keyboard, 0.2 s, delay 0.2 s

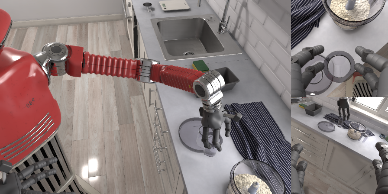R -213 596 291, 82 39 43, 55 -29 -78, 126, tips 18 -74 147, 18 74 147, -18 74 147, -18 -74 147. L 262 737 522, 28 94 -19, -56 0 -83, 55, tips 18 36 146, 18 -36 147, -18 -37 146, -18 38 146. Camera 922, 0 71 71, 100 0 0

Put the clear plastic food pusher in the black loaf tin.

L> d1 w33 q3 middle 0 1 1 ring 0 -1 1
